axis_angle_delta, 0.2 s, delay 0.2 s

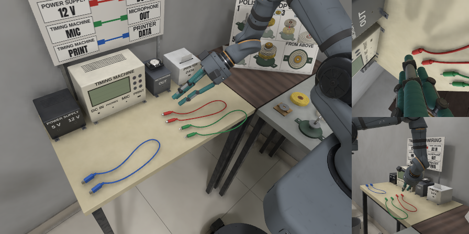R 583 34 70, 23 71 -66, -13 -65 -75, 24. Camera 138 429 633, 50 -44 -75, -59 -80 7

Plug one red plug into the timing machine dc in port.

position: 0.0 1.0 -1.5; rotation: 0.78 0.22 0.58 6.5
